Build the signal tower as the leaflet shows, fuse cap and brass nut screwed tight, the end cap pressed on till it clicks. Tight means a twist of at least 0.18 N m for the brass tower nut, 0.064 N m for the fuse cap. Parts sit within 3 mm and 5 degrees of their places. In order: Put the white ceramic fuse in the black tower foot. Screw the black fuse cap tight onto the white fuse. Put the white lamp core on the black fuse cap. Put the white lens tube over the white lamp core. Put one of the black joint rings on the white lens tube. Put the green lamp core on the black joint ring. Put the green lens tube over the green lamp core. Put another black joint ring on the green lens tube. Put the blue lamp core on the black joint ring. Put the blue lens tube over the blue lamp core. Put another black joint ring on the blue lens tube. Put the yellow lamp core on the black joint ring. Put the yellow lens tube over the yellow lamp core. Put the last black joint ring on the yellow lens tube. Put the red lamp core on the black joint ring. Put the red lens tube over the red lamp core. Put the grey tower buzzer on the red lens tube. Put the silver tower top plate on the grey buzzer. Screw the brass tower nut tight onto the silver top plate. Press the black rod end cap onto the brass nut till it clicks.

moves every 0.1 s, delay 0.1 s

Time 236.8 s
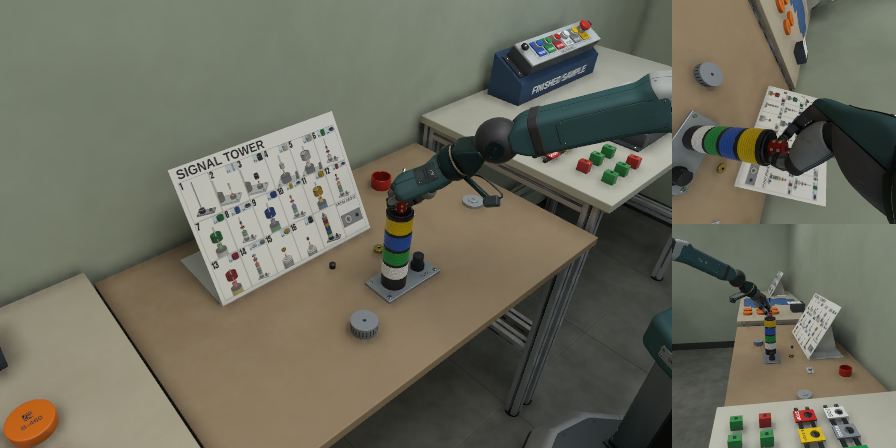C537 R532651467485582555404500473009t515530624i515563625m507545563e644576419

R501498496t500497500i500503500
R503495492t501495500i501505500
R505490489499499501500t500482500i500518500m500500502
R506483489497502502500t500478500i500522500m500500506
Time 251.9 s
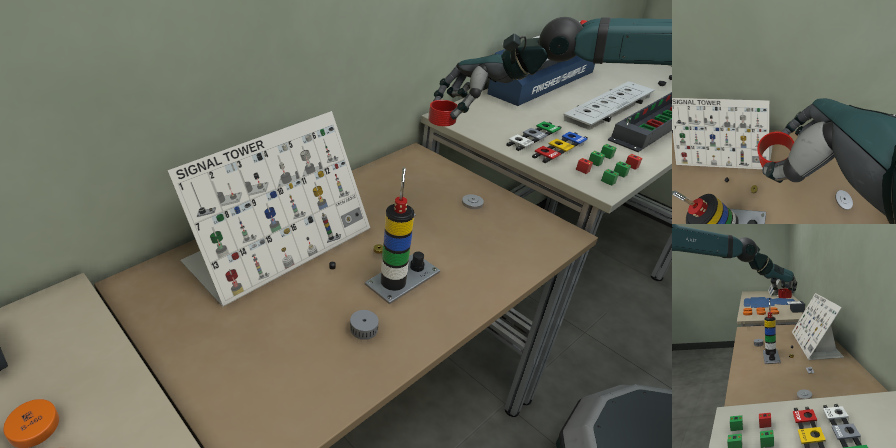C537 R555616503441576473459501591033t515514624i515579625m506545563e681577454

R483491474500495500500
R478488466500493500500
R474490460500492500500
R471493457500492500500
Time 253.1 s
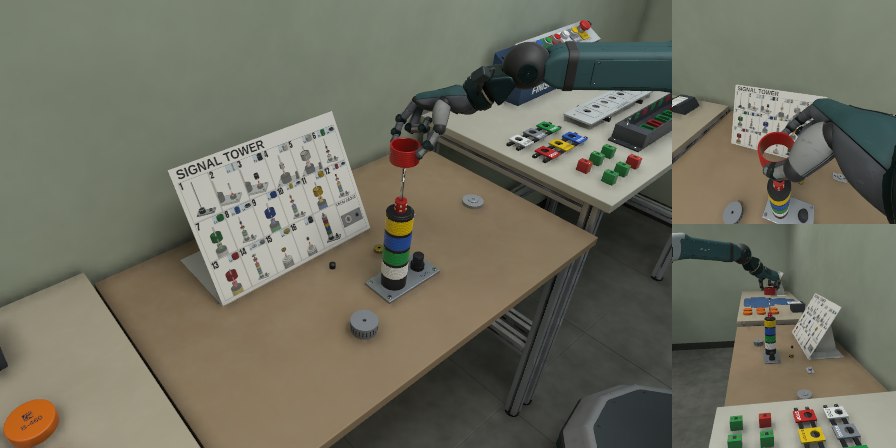C537 R533620469449576460440501580033t515514624i515579625m506545563e666584449

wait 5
R500500501
hold
hold
hold
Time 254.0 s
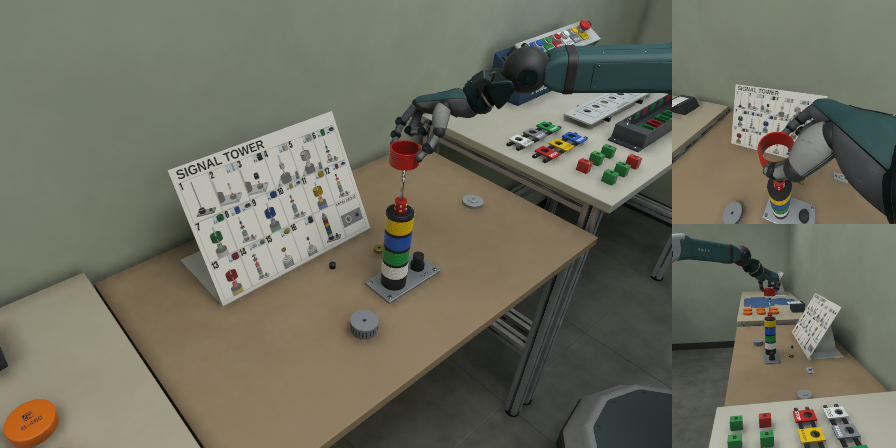C537 R532621469448576461440501580033t515514624i515579625m506545563e666584449

R501506500
R502514500
R501522500
R501529501
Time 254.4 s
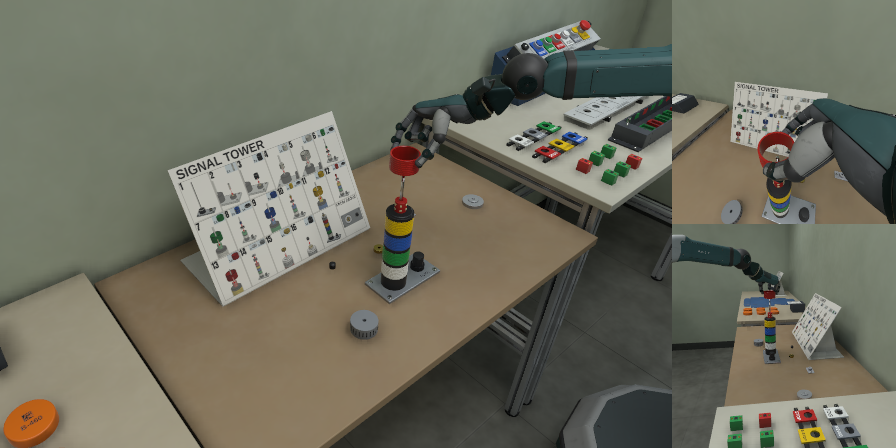C537 R533625469448576461440501580033t515514624i515579625m506545563e666584449

R501533501
R501533500
R500530500
R500525500
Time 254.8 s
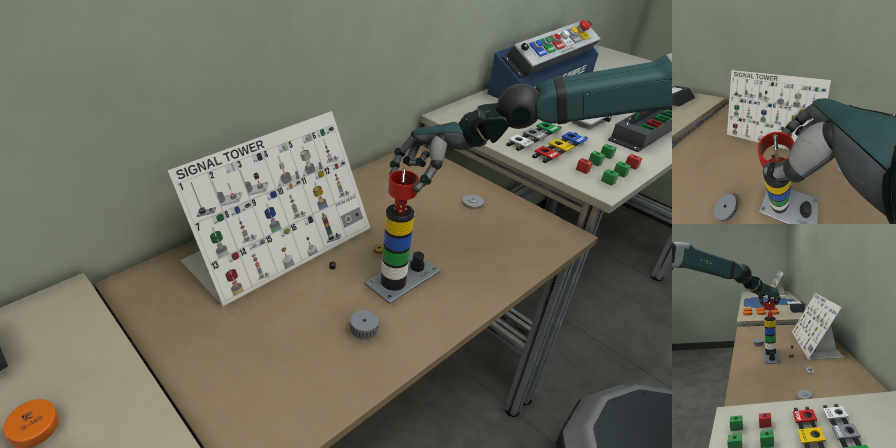C537 R533639469448576461440501580033t515514624i515579625m506545563e665584449

R500519500
R500512500
R500506500
R500502500
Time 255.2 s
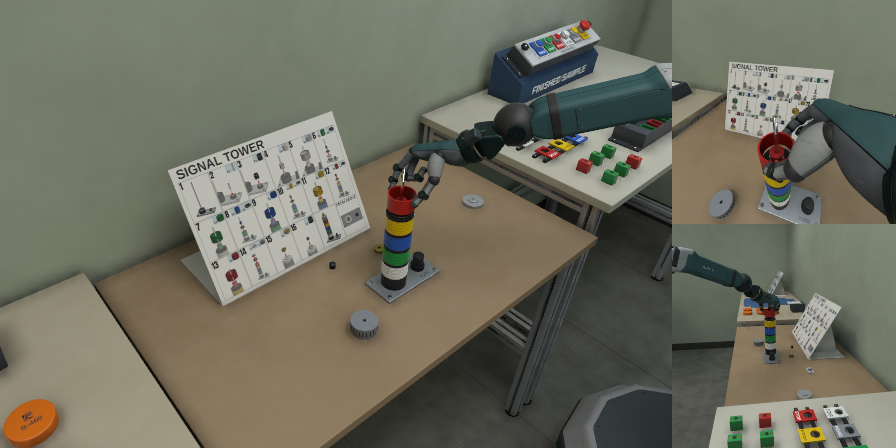C537 R533646469448576461440501580033t515514624i515579625m506545563e664586450

hold
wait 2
R500500500
R500501500
R500503500
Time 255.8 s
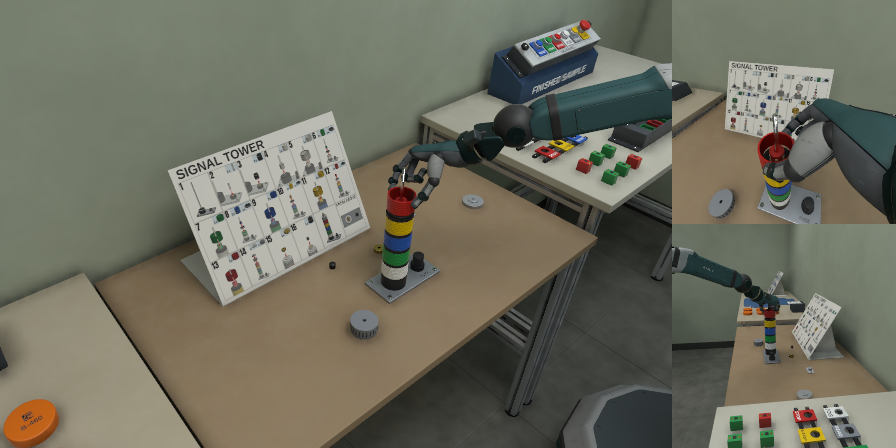C537 R533646469448576461440501580033t515514624i515579625m506545563e663586450

R500504500
R500504500
R500504500
R500503500
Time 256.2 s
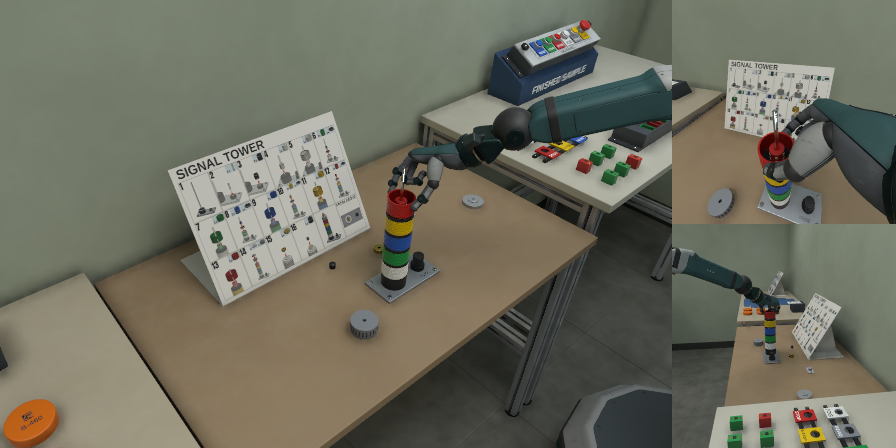C537 R533648469448576461440501580033t515514624i515579625m506545563e663586450

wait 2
Rt501512499i501489499
Rt500504500i500496500
Rt500499500i500501500
Rt500497500i500503500
Rt500495500i500505500
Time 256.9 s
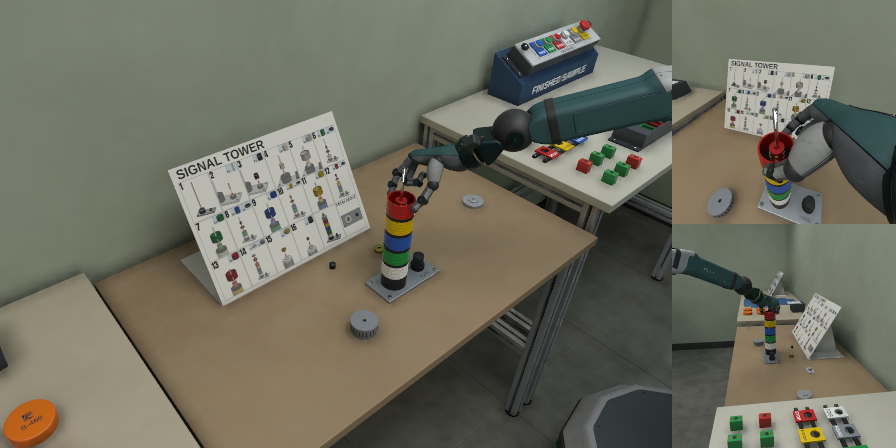C537 R533649469448576460440501580035t515513624i515581625m506545563e663586450

Rt500490500i500509500m500499505
Rt500493500i500507500m500498507
Ri500504500m500498508
R501499501m500500506
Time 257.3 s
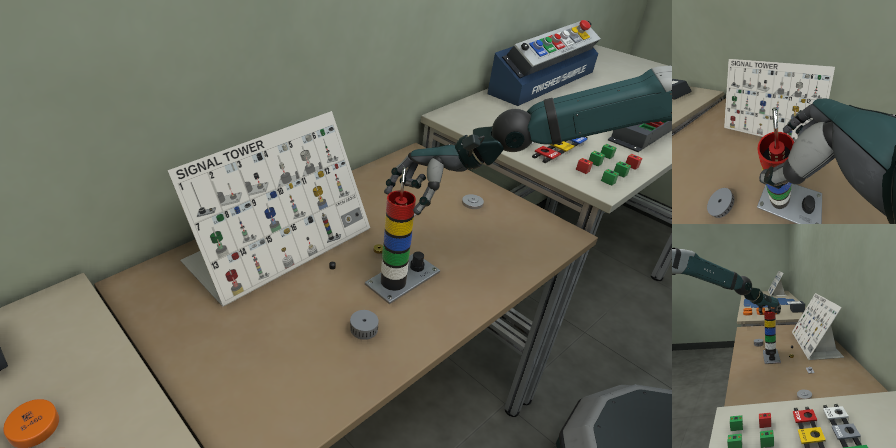C537 R533649469448576461440501580046t515505624i515589625m506543568e663586450

R507496504500501500500m500501504
R513493508m500501503
R517490508502500499500
R518490506504498499500
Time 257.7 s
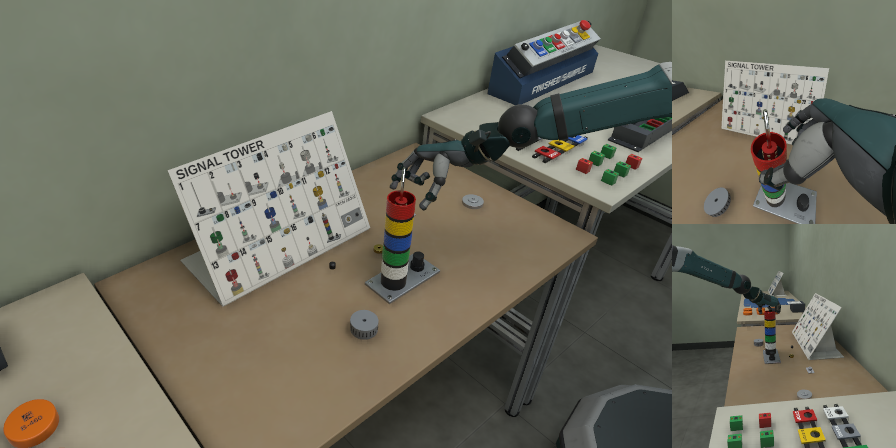C537 R537647471448576462441500581047t515504624i515589625m506543574e665584450

R517490501507496499500
R515491496509493498500
R513492491511490497500
R510494488512489496500
